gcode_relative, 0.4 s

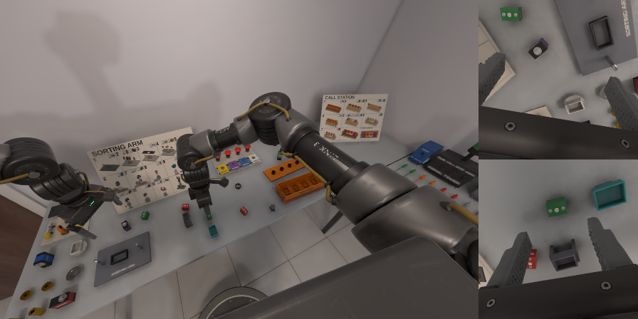R 487 7 865, 0 0 -100, -100 -5 0, 63. L 500 341 920, 0 0 -100, -89 46 0, 110. Base. Camera 128 -24 1457, 67 -21 -71, -29 -96 0

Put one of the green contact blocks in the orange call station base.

T1 G91 G1 X2.4 Y0.2 Z-58.5 A-0.1 B0.0 C0.0 S44.5
